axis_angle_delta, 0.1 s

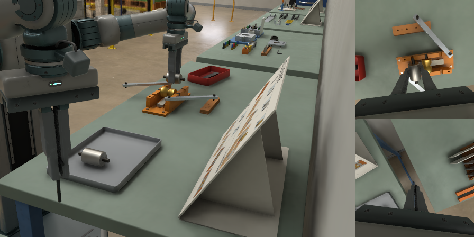R 693 -418 157, 0 0 -100, -39 -92 0, 4. L 422 339 84, 0 0 -100, 20 -98 0, 37. Base. Camera 1111 -740 467, -48 78 -39, 84 54 5

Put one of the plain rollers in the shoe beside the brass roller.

right position: 0.0 0.0 0.0; gripper: 0.0
left position: 0.0 0.4 -1.2; rotation: 0.96 0.27 0.06 0.3; gripper: 0.1
base: 0.0 0.0 0.0
